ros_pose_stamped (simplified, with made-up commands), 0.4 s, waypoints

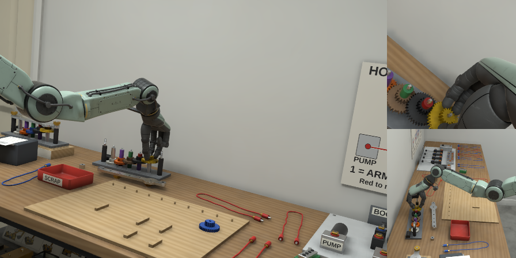R 849 -168 79, 0 0 -100, 99 12 0, 23, tips 20 34 148, 31 76 150, 8 77 150, -14 49 80. Base. Camera -389 -1023 439, 86 48 -17, 50 -86 12
pose: {position: {x: 0.8491, y: -0.1678, z: 0.0792}, orientation: {x: -0.662, y: -0.750, z: -0.002, w: 0.000}}
gripper: {position: 0.0235}
thumb: {thumb_x: 0.0196, thumb_y: 0.0336, thumb_z: 0.1484}
index: {index_x: 0.0307, index_y: 0.0756, index_z: 0.1496}
middle: {middle_x: 0.0081, middle_y: 0.0767, middle_z: 0.1498}
ring: {ring_x: -0.0135, ring_y: 0.0487, ring_z: 0.0797}
base: {forward: 0.0000, left: 0.0000, turn_left: 0.000}

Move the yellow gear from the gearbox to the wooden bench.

gripper: {position: 0.0124}
thumb: {thumb_x: 0.0196, thumb_y: 0.0387, thumb_z: 0.1485}
index: {index_x: 0.0308, index_y: 0.0714, index_z: 0.1498}
middle: {middle_x: 0.0080, middle_y: 0.0701, middle_z: 0.1498}
ring: {ring_x: -0.0135, ring_y: 0.0483, ring_z: 0.0792}
